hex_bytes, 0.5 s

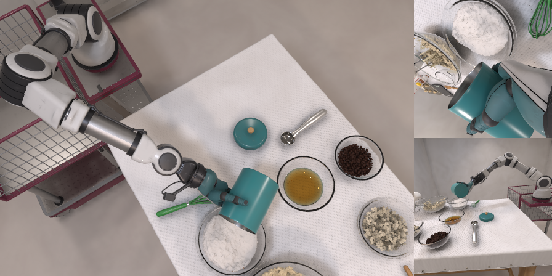R 31 919 171, 89 -17 -42, 16 99 -6, 96, tips 15 -6 124, 21 110 120, 4 108 125, -13 109 121. Camera 1975, -7 93 37, 100 7 0

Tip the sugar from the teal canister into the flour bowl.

9258437DB836899B6918381289A80E8067A581F7F37E47E97F88407F5
